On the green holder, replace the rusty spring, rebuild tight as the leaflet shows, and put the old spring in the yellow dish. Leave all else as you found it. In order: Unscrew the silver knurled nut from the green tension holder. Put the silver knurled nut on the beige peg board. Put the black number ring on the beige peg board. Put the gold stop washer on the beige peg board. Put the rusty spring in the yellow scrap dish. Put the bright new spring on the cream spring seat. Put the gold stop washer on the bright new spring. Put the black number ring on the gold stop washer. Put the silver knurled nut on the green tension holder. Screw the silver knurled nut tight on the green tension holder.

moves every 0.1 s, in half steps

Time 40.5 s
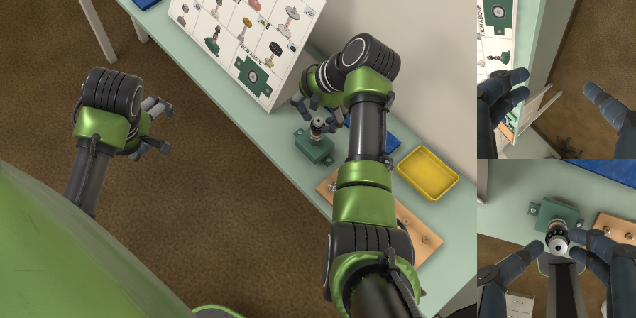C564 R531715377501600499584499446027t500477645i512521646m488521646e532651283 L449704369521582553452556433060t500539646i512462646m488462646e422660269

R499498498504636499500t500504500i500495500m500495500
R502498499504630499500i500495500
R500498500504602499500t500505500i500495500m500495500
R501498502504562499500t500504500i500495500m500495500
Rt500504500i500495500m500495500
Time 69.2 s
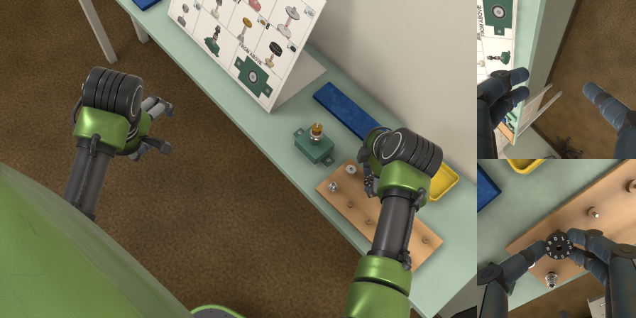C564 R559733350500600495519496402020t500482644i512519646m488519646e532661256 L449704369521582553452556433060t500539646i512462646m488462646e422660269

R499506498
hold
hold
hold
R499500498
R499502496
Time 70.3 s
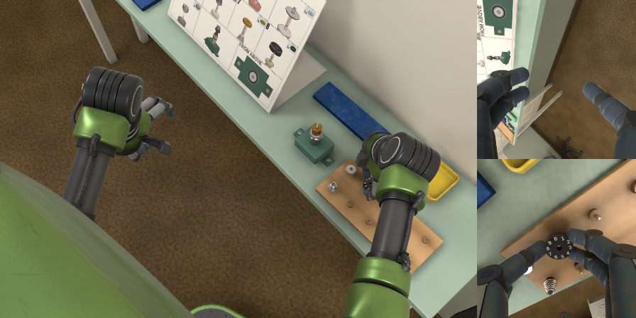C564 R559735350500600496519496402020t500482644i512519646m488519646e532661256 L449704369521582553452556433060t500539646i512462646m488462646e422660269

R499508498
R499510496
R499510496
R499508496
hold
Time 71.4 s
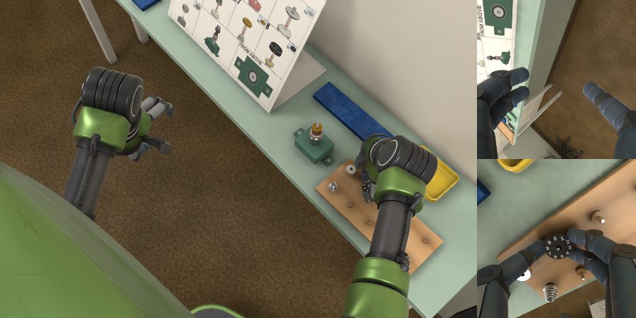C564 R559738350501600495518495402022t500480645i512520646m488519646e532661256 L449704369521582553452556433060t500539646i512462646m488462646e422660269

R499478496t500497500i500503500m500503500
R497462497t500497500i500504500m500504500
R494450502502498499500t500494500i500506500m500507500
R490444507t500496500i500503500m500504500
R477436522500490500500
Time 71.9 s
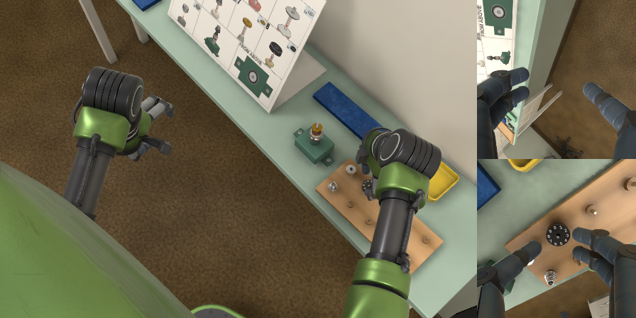C564 R558730350501600496519496402035t500474645i512526646m488526646e531661254 L449704369521582553452556433060t500539646i512462646m488462646e422660269

R463430536500484500500
R445422552500476500500t500504500i500497500m500497500
R433420562500474500500t500502500
R426420573500470500500t500504499i500496499m500496499
R423432576498470501500t500500501i500499500m500499500
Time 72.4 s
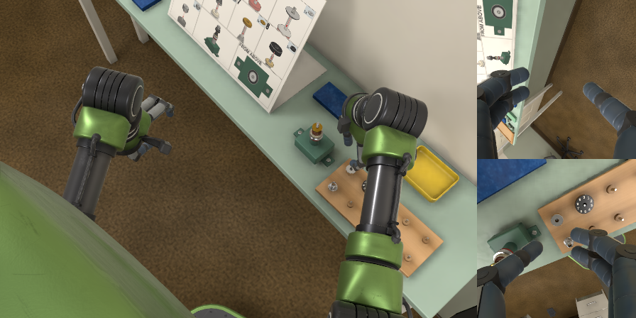C564 R547715361502600496535496406030t500476645i512523646m488523646e531659262 L449704369521582553452556433060t500539646i512462646m488462646e422660269

R421454576498472501500t500505499i500496499m500497499
R426480573500474500500t500499501i500501501m500501501
R441502560501480502500i500501501m500501501
R460514541501486502500m500501501
R479514521
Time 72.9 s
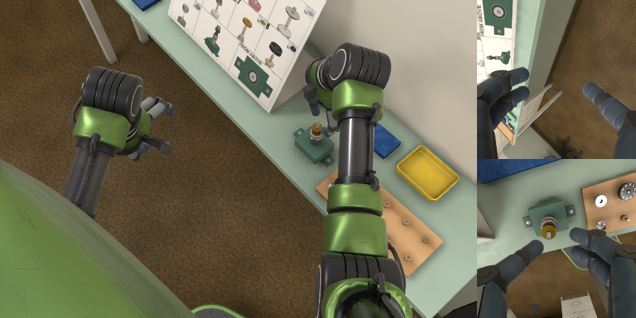C564 R532710376503600496551495414029t500477646i512523647m488523647e530654277 L449704369521582553452556433060t500539646i512462646m488462646e422660269

R492510507
R498504501502500499500
hold
hold
hold
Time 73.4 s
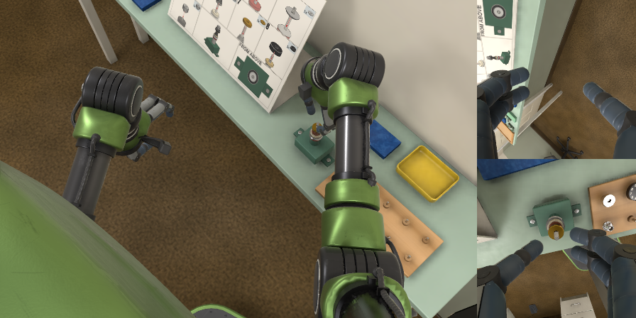C564 R531712377503600496551495414030t500476646i512523647m488523647e530654278 L449704369521582553452556433060t500539646i512462646m488462646e422660269

R502512499
R502524499
R502536499
R502540499
R499536498
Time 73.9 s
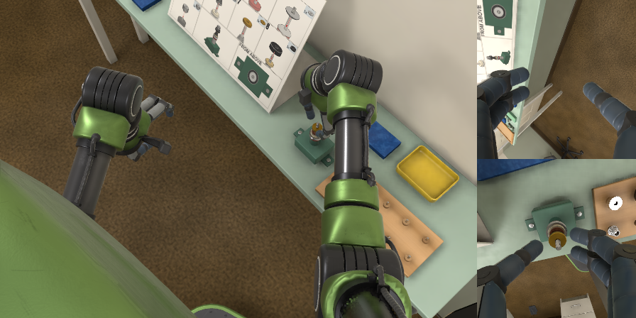C564 R532718378503600496551495414030t500476646i512523647m488523647e530653279 L449704369521582553452556433060t500539646i512462646m488462646e422660269

R499528498
hold
hold
hold
Rt500505500i500495500m500495500
Rt500512500i500487500m500487500
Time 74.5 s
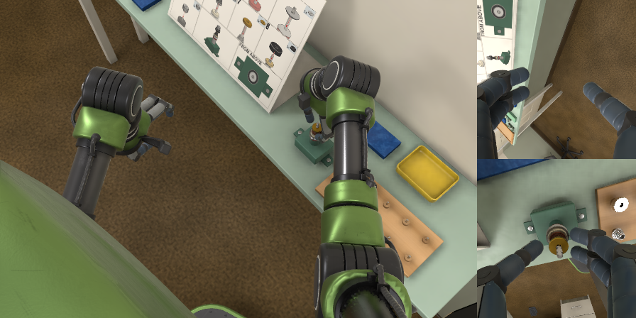C564 R531721377503600496551495414028t500477646i512522647m488522647e530653279 L449704369521582553452556433060t500539646i512462646m488462646e422660269

Rt500504499i500497499m500497499
Rt500502500i500497500m500497500
Rt500503499i500497499m500497499
Rt500508498i500493499m500493499
Rt500512496i500490497m500491497
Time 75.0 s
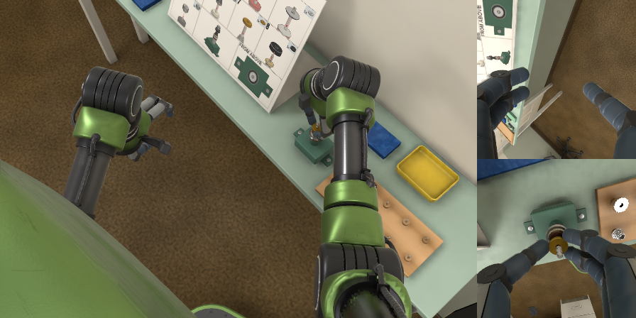C564 R532721377503600496551495414013t500484645i512515647m488515647e530653279 L449704369521582553452556433060t500539646i512462646m488462646e422660269

Rt500512495i500490496m500490496
Ri500490496
Rm500492497
Ri500490496m500494498
Rt500507498i500492497m500497500
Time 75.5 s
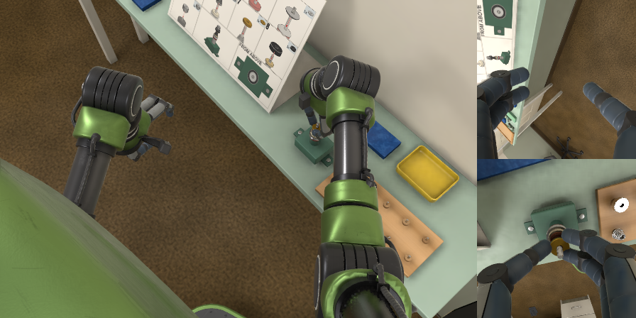C564 R532721378503600496551495414009t500486644i512514647m488512645e530653279 L449704369521582553452556433060t500539646i512462646m488462646e422660269

hold
hold
R501490498m500496498
R501478498
R501464498
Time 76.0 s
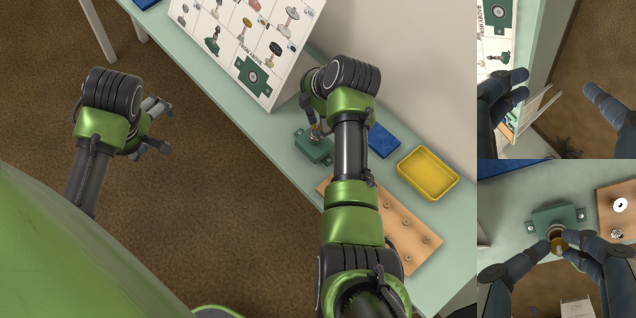C564 R532720378503600496552495414011t500486645i512514647m488513646e530653279 L449704369521582553452556433060t500539646i512462646m488462646e422660269

R499456498
R500450494
R506448486
R519460459
R533476431m500493498
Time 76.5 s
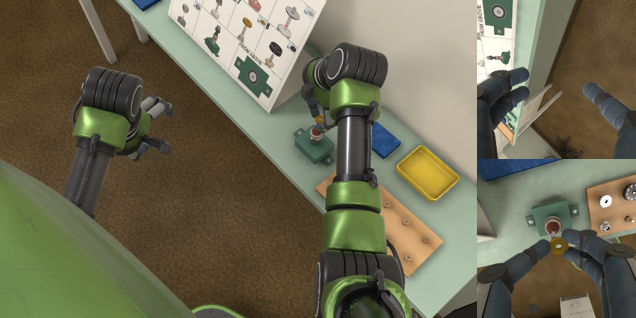C564 R533710375503600496551496414012t500485645i512514646m488514646e530655276 L449704369521582553452556433060t500539646i512462646m488462646e422660269

R547500406t500509496m500492497
R555520391t500510496i500491497m500491497
R559540386t500511496
R559552386i500490497
R559558390
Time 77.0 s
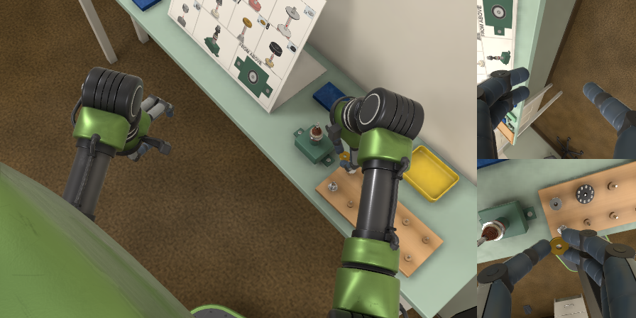C564 R544715354502600497552496414011t500486645i512514647m488514646e530661257 L449704369521582553452556433060t500539646i512462646m488462646e422660269

R556558395i500490496
R552558403500500500500
R545554413
R532550434
R522546456
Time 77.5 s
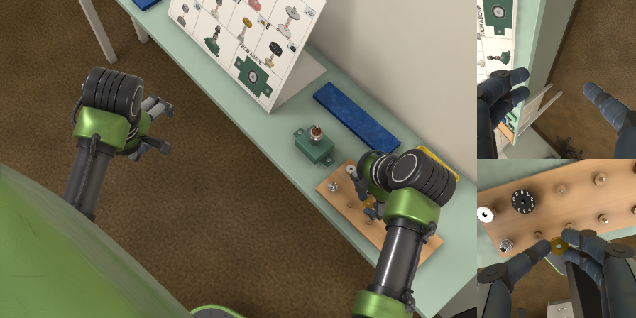C564 R555727334502600497551496414011t500486645i512514647m488514646e527663242 L449704369521582553452556433060t500539646i512462646m488462646e422660269

R511542476
R504540486
R500530494
R501520498
hold
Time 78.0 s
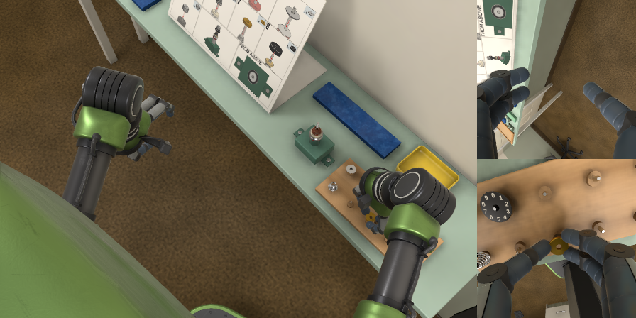C564 R556735331502600496552496414011t500486645i512514647m488514646e527663241 L449704369521582553452556433060t500539646i512462646m488462646e422660269

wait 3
R498500499
hold
hold
R499500498
R499502498
hold
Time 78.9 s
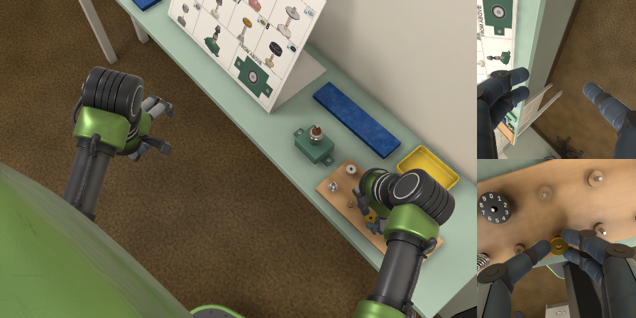C564 R556735331502600496551496414011t500486645i512514647m488514646e527663241 L449704369521582553452556433060t500539646i512462646m488462646e422660269

R499502498
hold
R499502498
hold
hold
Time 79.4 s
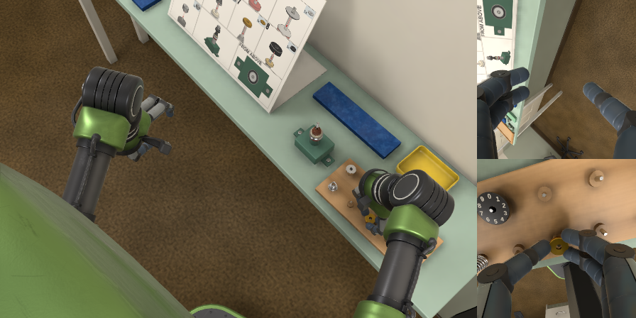C564 R556736331502600496551496414011t500486645i512514647m488514646e527663241 L449704369521582553452556433060t500539646i512462646m488462646e422660269

R499500498
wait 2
R499502498
R499506498
R499508498
R499508498
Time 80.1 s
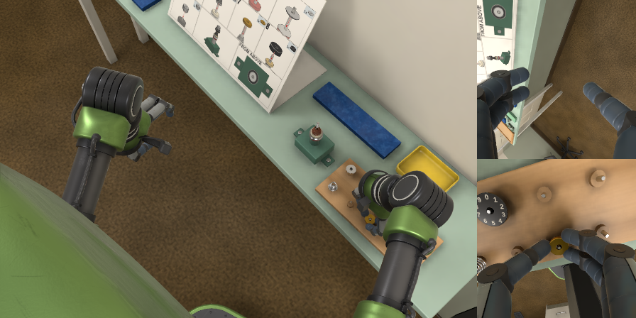C564 R556737331502600496551496414011t500486645i512514647m488514646e527663242 L449704369521582553452556433060t500539646i512462646m488462646e422660269

R499506498
R499504498
R499502498
hold
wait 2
R499500498500502500500t500508497i500493498m500493498
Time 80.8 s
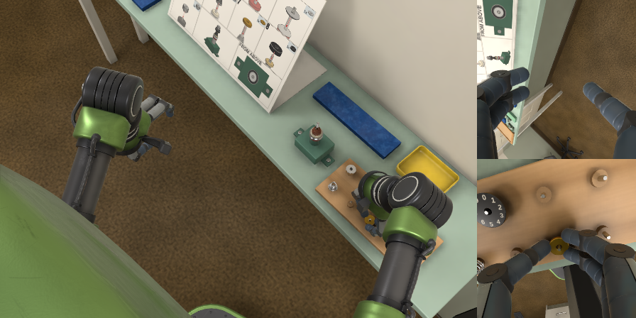C564 R556738331502600497551496414011t500486645i512514647m488514646e527663242 L449704369521582553452556433060t500539646i512462646m488462646e422660269

Rt500503499i500498499m500498499
R499498498t500499500i500501500m500501500
R500494500t500498500i500502500m500502500
R500480500500498500500t500496500i500502500m500503500
R501462502t500496500i500504500m500504500
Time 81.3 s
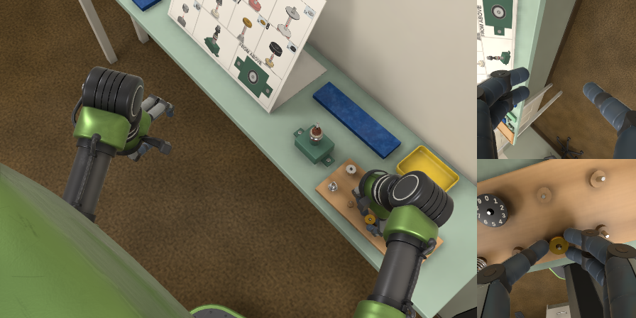C564 R557736331502600497551496414018t500482645i512517647m488518647e527663242 L449704369521582553452556433060t500539646i512462646m488462646e422660269

R497448503t500493500i500507500m500506500
R494442508
R484434524498500499500
R477424541
R462414562495500497500
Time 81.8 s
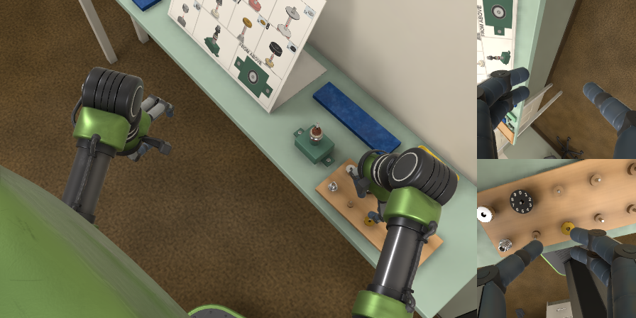C564 R554723336503600496551495414029t500476645i512523647m488523647e527663243 L449704369521582553452556433060t500539646i512462646m488462646e422660269

R454410577
R444418592495500497500
R440432604495500497500
R439456615495500497500
R438478619496500499500
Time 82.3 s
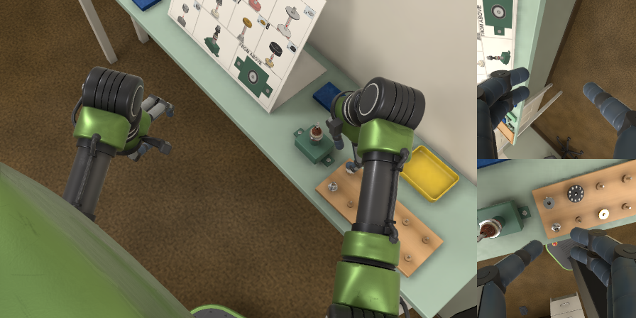C564 R542709357505599491551490415030t500476645i512523647m488523647e530660260 L449704369521582553452556433060t500539646i512462646m488462646e422660269

R439494617498500499500
R441502608498500499500
R454510583
R469514556
R485514527
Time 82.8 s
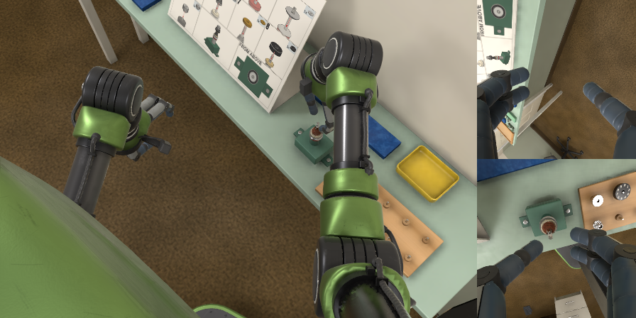C564 R532710377506599489551487415030t500476645i512523647m488523647e530652281 L449704369521582553452556433060t500539646i512462646m488462646e422660269

R494510508502500499500
R499506498
hold
hold
R499500498
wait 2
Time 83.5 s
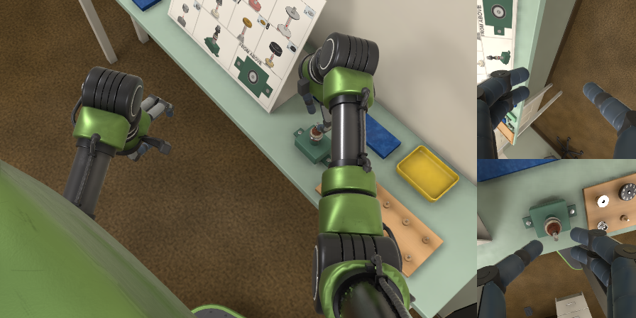C564 R532712378506599489551488415030t500476645i512523647m488523647e529652282 L449704369521582553452556433060t500539646i512462646m488462646e422660269

Rt500497501i500502500m500503500
Rt500485504i500514503m500515503
Rt500467504i500531503m500531503
Rt500458500i500543500m500543500
Rt500468497i500533497
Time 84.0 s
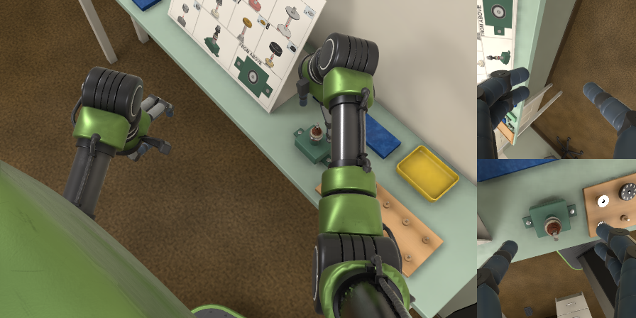C564 R532712377506599490551488415103t500439649i512560650m488559650e529652282 L449704369521582553452556433060t500539646i512462646m488462646e422660269

Rt500479496i500522496m500522496
Rt500490497
hold
hold
R501504498t500508500i500491500m500492500
R501510498t500512500i500488500m500488500
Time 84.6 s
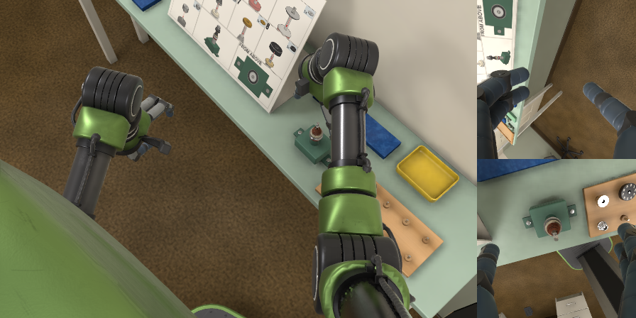C564 R532712378506599490551488415126t500427646i512572647m488571647e529652282 L449704369521582553452556433060t500539646i512462646m488462646e422660269

R499518498t500511500i500490499m500490499
R499522496t500511499i500491499m500491499
R499526496t500511500i500490500m500490500
R499530496t500511500i500489500m500488500
R501530496t500512500i500488500m500488500
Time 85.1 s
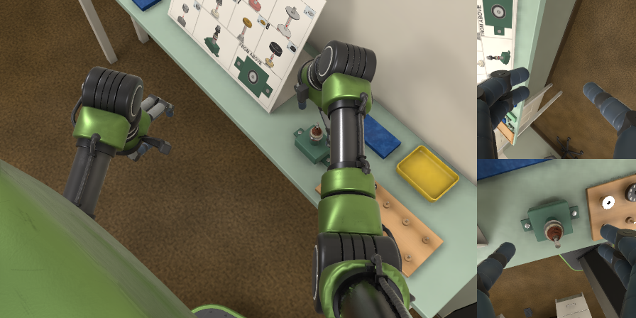C564 R531717377506599489551488415090t500446646i512554647m488553647e529652282 L449704369521582553452556433060t500539646i512462646m488462646e422660269

R501530496500500500500t500511497i500489498m500489497
R501528496t500511492i500488493m500488492
R499526498t500513485i500488487m500487486
R499524498t500512487i500488486m500488487
R499522498t500511492i500490491m500490492
